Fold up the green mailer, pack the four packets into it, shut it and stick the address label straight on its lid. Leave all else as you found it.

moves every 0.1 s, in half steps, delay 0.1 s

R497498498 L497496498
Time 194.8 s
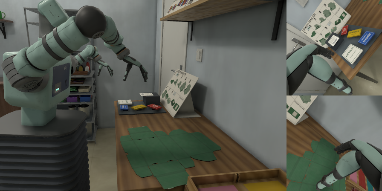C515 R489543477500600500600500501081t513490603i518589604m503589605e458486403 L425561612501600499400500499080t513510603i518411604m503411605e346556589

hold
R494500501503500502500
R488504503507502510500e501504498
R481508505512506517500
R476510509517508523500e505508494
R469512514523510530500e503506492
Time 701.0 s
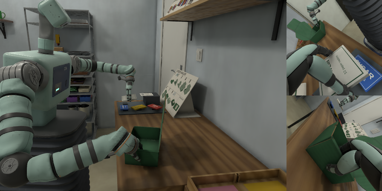C515 R497609417533592521510474596008t512529604i517549605m504550605e415584360 L475593565499600497488503599080t513517600i518407602m504408605e404545604

L521496426
L521494426498504499500
L520490425498506499500
L518492423
L518496423498504499500
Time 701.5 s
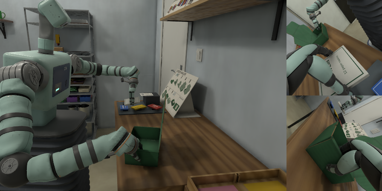C515 R497609417533592521510474596008t512529604i517549605m504550605e414584360 L481593547499600497493503600080t513517600i518407602m504408605e417551600

L520498427498506499500
L522498429
L523498427501504498500
L524496425501506498500
L523494424498504499500
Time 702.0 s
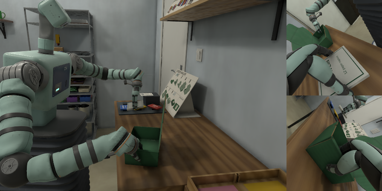C515 R497609417533592521510474596008t512529604i517549605m504550605e414584360 L488593524499600497498503600080t513517600i518407603m504408605e432557591

L523494424498504499500
L521494426498504499500
L521496426498504499500
L520498425498504499500
L521498423498504499500
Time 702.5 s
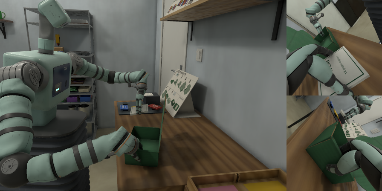C515 R497609417533592521510474596008t512529604i517549605m504550605e414584360 L494593505499600497502503600080t513517600i518407603m504408605e446560577

L523496424500504497500
L520494425501504498500
L511494433500504500500
L502496444498502499500
L500498450
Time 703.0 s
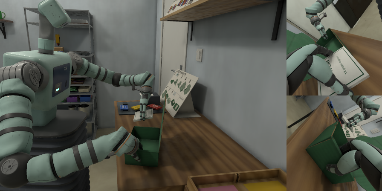C515 R497609417533592522510474596008t512529604i517549605m504550605e414584360 L499592484498600497506503600080t513516600i518407603m504408605e456561562

L500498450498502499500
L502496448
L501496446
L500498444498502499500t499494502i499507503m501507501
L500498444
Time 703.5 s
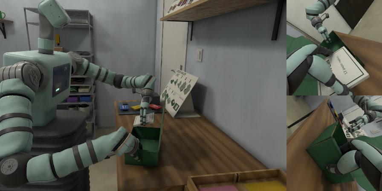C515 R497609417533592522510474596008t512529604i517549605m504550605e414584360 L500593470498600497507503600080t513516600i518407603m504408605e461561550

L501498446501502498500
L500500447
L501504453
L503508460498500499500
L504508462
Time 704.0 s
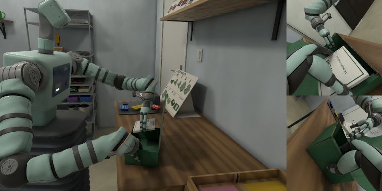C515 R497609416533592522510474596008t512529604i517549605m504550605e414584360 L501594456498600497509503600080t513517600i518407603m504408605e464560537

L504508465
L502504481
hold
hold
hold
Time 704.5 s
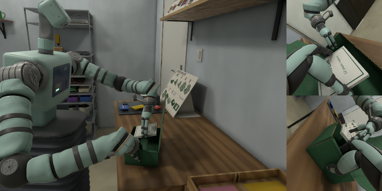C515 R497609416533592522510474596008t512529604i517549605m504550605e414584360 L502596450499600497509503600080t513517600i518407603m504408605e464560532

hold
hold
hold
L498498503
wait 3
L501500486
L503504470
L500502477
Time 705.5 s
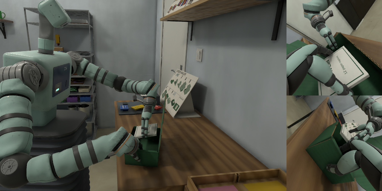C515 R497609417533592522510474596008t512529604i517549605m504550605e414584360 L502597447499600497509503600080t513517600i518407603m504408605e464560529

L498500493
hold
hold
L498510503
L498522503t500493501m500507501
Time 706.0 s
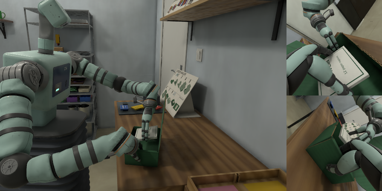C515 R497609417533592522509474596008t512529604i517549605m504550605e414584360 L503598445499600497509503600080t513517600i518407603m504408605e464561528

L497526500
L497526500
L497528500
L496526502
L496520502
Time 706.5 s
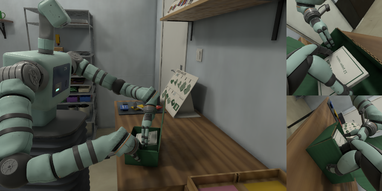C515 R497609417533592522510474596008t512529604i517549605m504550605e414584360 L502606445499600497509503600080t514515600i518407602m504408605e462565526

L497514500
L499512502t498495501i500508503m501508501
L498512503
L498512503
L499512502
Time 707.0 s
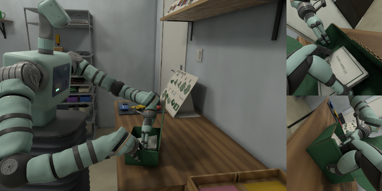C515 R497609417533592522510474596008t512529604i517549605m504550605e414584360 L502611445499600497509503600080t513515600i518407603m504408605e461567526

L499508502
L498506503
L496504502
L496504502
hold
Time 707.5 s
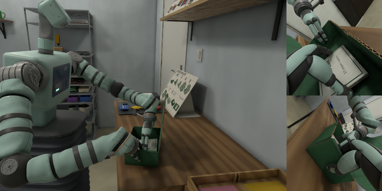C515 R497609417533592522510474596008t512529604i517549605m504550605e414584360 L502614445499600497509504600080t513515600i518407603m504408605e460568525

hold
hold
Lt500497502i500504502m500503501
Lt501500500i500499500m500499500
Lt500501499m500499499
Lt499501499i500498499m500498499
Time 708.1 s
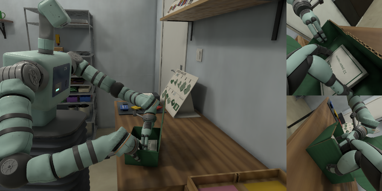C515 R497609417533592522510474596008t512529604i517549605m504550605e414584360 L502614445499600497509503600080t514517600i518406602m504407605e460568525

Lt498502499i500497498m500498498
Lt500503499i500495497m500497498
Lt502508495i500488492m500490493
Lt499508495i500492494m500490493
Lt497504497i500492494
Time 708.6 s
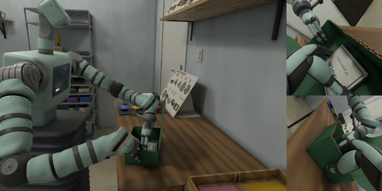C515 R497609416533592522510474596008t512529604i517549605m504550605e414584360 L502614445499600497509503600080t514523597i518401600m504400600e460568525

Lt499500499i500496496m499497498
Li500496496
Li500497496
hold
hold
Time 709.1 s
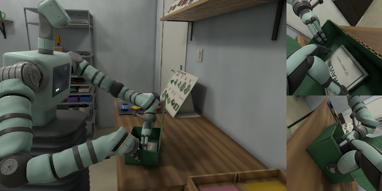C515 R497609417533592522510474596008t512529604i517549605m504550605e414584360 L502614445499600497509503600080t513525594i517397597m503395596e460568525

hold
hold
hold
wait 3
L498482503
L498466503
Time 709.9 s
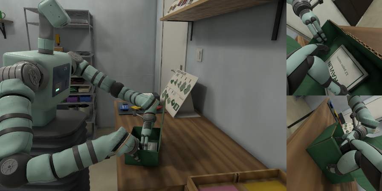C515 R497609417533592522510474596008t512529604i517549605m504550605e414584360 L502613445499600497509503600080t513525594i517396595m503395596e460567525

L499458504
L499456504
L494452508
L490448513
L489446517
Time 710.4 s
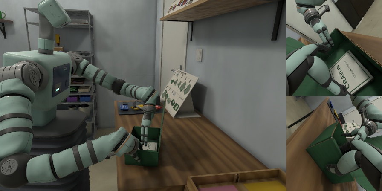C515 R497609416533592522509474596008t512529604i517549605m504550605e414584360 L501601447499600497509503600080t513525594i517396595m503395596e463563529

L491450516
L493468510
hold
hold
hold
L496490538500496500500t500497503i500505504m500507504
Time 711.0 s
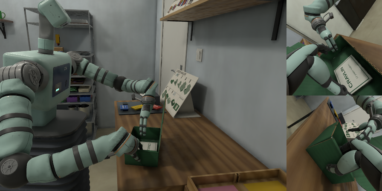C515 R497609417533592522510474596008t512529604i517549605m504550605e414584360 L500594449499600497509503600080t513525594i517396595m503395596e464560532

L497484573501490498500t500491506i500510507m500512507
L495484589503488500500t500490506i500512508m500513508
L495486592502488501500t500491505i500513507m500512506
L495490589502490501500i500511505m500510503
L496492588502490501500t500496502i500506502m500505501e475504566
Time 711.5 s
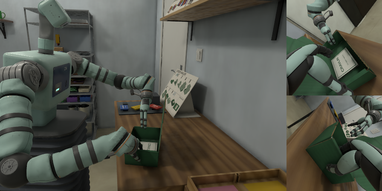C515 R497609417533592522509474596008t512529604i517549605m504550605e414584360 L500591468500600498499502600080t513515601i517409603m503410605e460560553

L496492588503488502500t500494502i500503501m500504500
L496492590503488502500t500495502i500502500
L495496592502486501500
L491500594500482500500t500498501
L486502597500482500500t500498501
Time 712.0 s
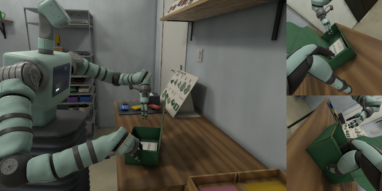C515 R497609417533592522509474596008t512529604i517549605m504550605e414584360 L499591493500600499487501599080t513509604i517416605m503415605e450559573

L485506599502482501500t500498500
L484504601502482501500t500498500
L482502602502482501500
L482502599502482501500
L482502597500482500500e435486546
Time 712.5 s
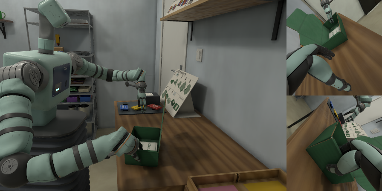C515 R497609417533592522509474596008t512529604i517549605m504550605e414584360 L495592523500600499468501595077t513506604i517416605m503416605e432555591

L483502595500482500500
L483502595502482501500
L483504595502482501500
L486504595500482500500
L487504596500482500500
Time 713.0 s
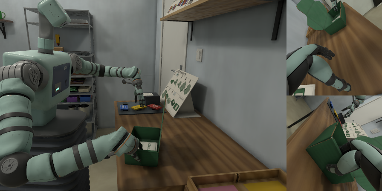C515 R497609417533592522510474596008t512529604i517549605m504550605e414584361 L491593547500600499453501589077t513506604i517416605m503416605e415549601

L488506592502482501500
L493512572502486501500
L499518554502490501500
L503524545502492501500
L503524542501494498500
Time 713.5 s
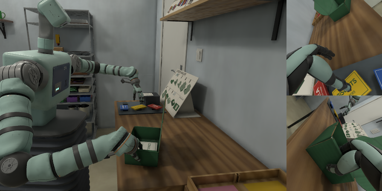C515 R497609417533592522510474596008t512529604i517549605m504550605e414584361 L490597568500600499442501582077t513506604i517416605m503416605e407547603

L502524544501494498500
L503522542502494501500
L502512524502496501500
hold
L498496499
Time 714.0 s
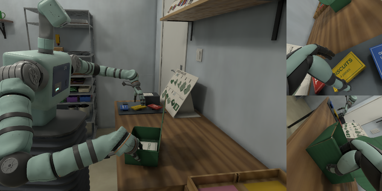C515 R497609417533592521510474596008t512529604i517549605m504550605e414584361 L491603577499600499438501579077t513506604i517416605m503416605e407550603

hold
hold
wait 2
L498496496
hold
hold
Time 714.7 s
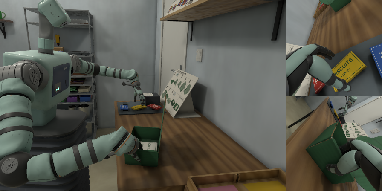C515 R497609417533592521510474596008t512529604i517549605m504550605e414584361 L491603577500600499438500579077t513506604i517416605m503416605e407550603

hold
L500506500
L500514500
L499516502
L497518500
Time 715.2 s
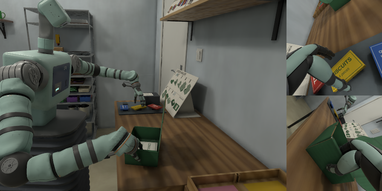C515 R497609417533592521510474596008t512529604i517549605m504550605e414584361 L491606577499600499438500579077t513506604i517416605m503416605e407552602

L497520498
L498520499
L498512499
hold
hold
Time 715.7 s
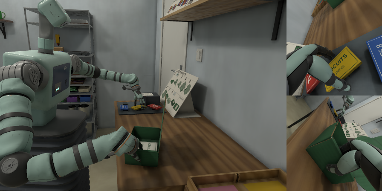C515 R497609417533592521510474596008t512529604i517549605m504550605e414584361 L491611577500600499438500579077t513506604i517416605m503416605e407555601

hold
Lt500493500i500507500m500506500
Lt500487500i500512500m500511500
Lt500487500i500513500m500512500
Lt500488500i500512500m500512500
Lt500494500i500506500m500507500
Lt500498500i500501500m500499500
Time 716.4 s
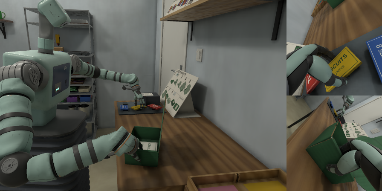C515 R497609417533592521510474596008t512529604i517549605m504550605e414584361 L491610577500600499438500579053t513494604i517429605m503429605e407554602

Lt500491500i500503500m500500499
Lt500486499i500506500m500502499
Lt501483499i500509500m500505500
Lt501485499i500510500m500505500
hold
Li500511499m500506499
hold
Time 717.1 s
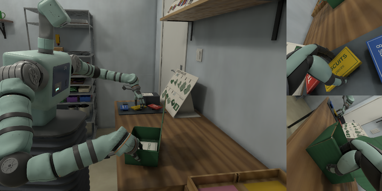C515 R497609417533592521510474596008t512529604i517549605m504550605e414584361 L491610577500600499438500579051t513492605i518429605m503428605e407554602

hold
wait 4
L497494500
L497492500
L497490498
L497488498
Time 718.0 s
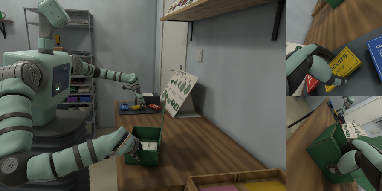C515 R497609417533592521510474596008t512529604i517549605m504550605e414584361 L491610577500600499438500579051t513493605i518429605m503428605e407554602

L497486498
L497484498
L497482498
L498482499
L498486499
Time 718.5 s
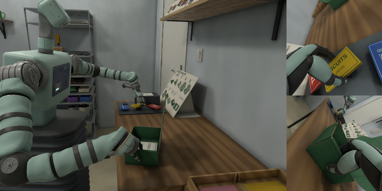C515 R497609417533592521510474596008t512529604i517549605m504550605e414584361 L491606576500600499438500579051t513493605i518429605m503428605e407552602

hold
L498496499
hold
L498494496
L498478483500504500500
L496462472500506500500
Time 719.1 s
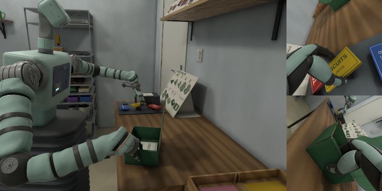C515 R497609417533592521510474596008t512529604i517549605m504550605e414584361 L491604575499600499439500580051t513493605i518429605m503428605e407550603

L495456466500508500500
L495456461498508499500
L501468443498512499500
L507482425500516500500
L510490417500518500500
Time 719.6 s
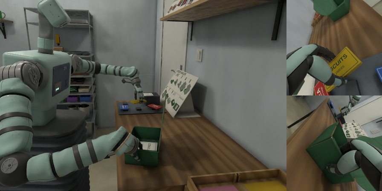C515 R497609417533592521510474596008t512529604i517549605m504550605e414584361 L491596561500600499448500585051t513493605i518429605m503428605e411548602

L510490417500518500500
L507488418500518500500t502485499i499509500m500504500
L504490415498518499500
L506492414498518499500
L507494418500518500500
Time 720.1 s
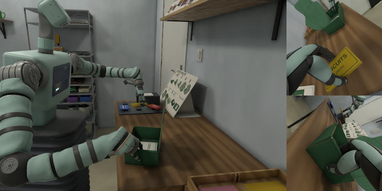C515 R497609417533592521510474596008t512529604i517549605m504550605e414584361 L494594538500600500464500593051t514492605i517428606m503428605e424553596

L507494418500518500500
L509492419498516499500
L510492417498516499500
L510492417498518499500
L510492417498518499500
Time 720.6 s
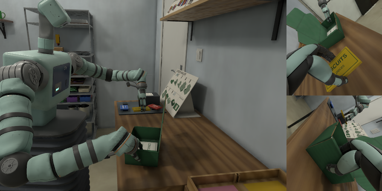C515 R497609417533592521510474596008t512529604i517549605m504550605e414584361 L497593515499600500480500598051t514492605i517428606m503428605e439558585

L507492418500518500500t500485498i500511499
L508492420500518500500
L509490422498518499500
L511490423498518499500e544510433
L512492421498516499500
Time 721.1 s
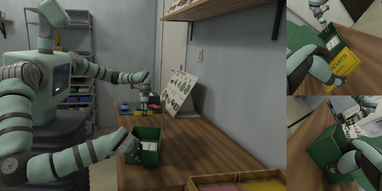C515 R497609417533592521510474596008t512529604i517549605m504550605e414584361 L500592493499600500497500600051t514492604i517429605m503428605e453559568

L509496426498512499500
L501496433498508499500
L497496438501506498500
L499496439501506498500t499485498i500510499
L499500439498506499500
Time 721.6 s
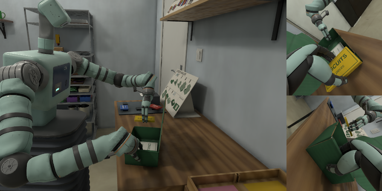C515 R497609417533592521510474596008t512529604i517549605m504550605e414584360 L502592473499600500506500600051t513492604i517429605m503428605e461559552

L499502439498506499500
L497500438498506499500
L496500439498506499500
L499506449
L500510460
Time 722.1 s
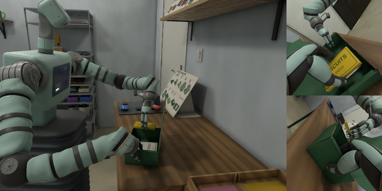C515 R497609416533592522510474596008t512529604i517549605m504550605e414584360 L502593456499600500511501599051t512492604i517429605m503428606e464559537

L500514467
L500514470t502485499
L501514468
L501516468
L500518480
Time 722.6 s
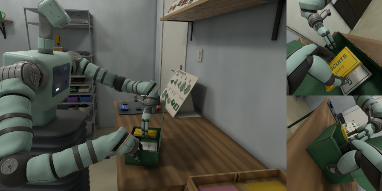C515 R497609416533592522510474596008t512529604i517549605m504550605e414584360 L503598447499600500511501599051t513492604i517429605m503428606e464560527

L499522494
L499526502
L499526502
L500526500
L502524501
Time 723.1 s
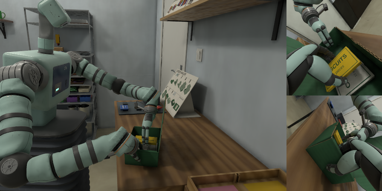C515 R497609417533592522510474596008t512529604i517549605m504550605e414584360 L503606446499600499511501599051t513492604i517429605m503428606e462563525

L499518502
L497510500
L497508500
L496508502
L496508502
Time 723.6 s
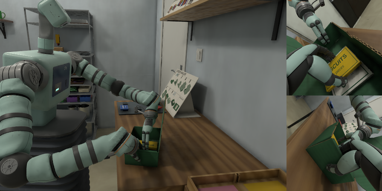C515 R497609416533592522510474596008t512529604i517549605m504550605e414584360 L503611445499600499511501599051t513492604i517429605m503428606e461565524

L499508502
L499504502
hold
hold
Lt501489499i500507500m500503500
Lt500496500i500502500m500501500
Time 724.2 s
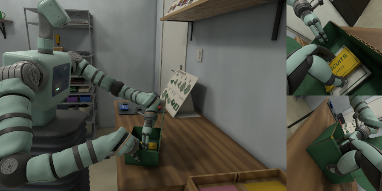C515 R497609417533592522510474596008t512529604i517549605m504550605e414584361 L503612445499600499511501599051t513492604i517429605m503428605e461566523

Lt500501500i500499500m500499500
Lt500501500i500499500m500498500
Lt500502500i500498500m500497500
Lt500502500i500497500m500497500
Lt500506500i500494500m500493500
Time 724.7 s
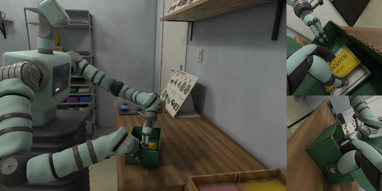C515 R497609417533592522510474596008t512529604i517549605m504550605e414584361 L503612445499600499511501599056t513495604i517426605m503427605e461566523

Lt500512500i500488500m500487501
Lt500513499i500490500m500486500
Lt500508499i500496500m500487500
Lt500501500m500491499
Lt500498500
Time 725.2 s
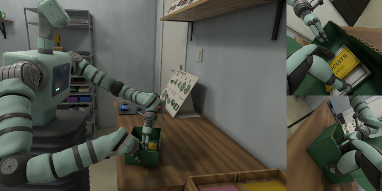C515 R497609417533592522510474596008t512529604i517549605m504550605e414584361 L503612445499600499511501599080t513507604i517416605m503411605e461566523

Lm500501500
hold
Lm500503501
Lt500499501
Lt500493502i500504501m500503501
Lt500488502i500507501m500504500
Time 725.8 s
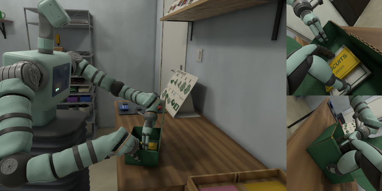C515 R497609416533592522510474596008t512529604i517549605m504550605e414584361 L503612445499600499511501599077t513505605i517417606m503412605e461566523

Lt500486501i500509501m500505500
L498490503t500490501i500506501
L498478503t500499500i500499500m500503500
L498466503t500510499i500493499m500499500
L496462505t500513499i500492499
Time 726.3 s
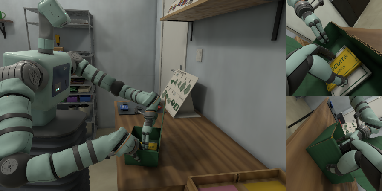C515 R497609417533592522510474596008t512529604i517549605m504550605e414584361 L503609446499600499511501599062t513495606i517423607m503417605e462564524

L494458508500498500500
L492452514500494500500
L489448517500490500500
L490446520500488500500
L491456531500484500500
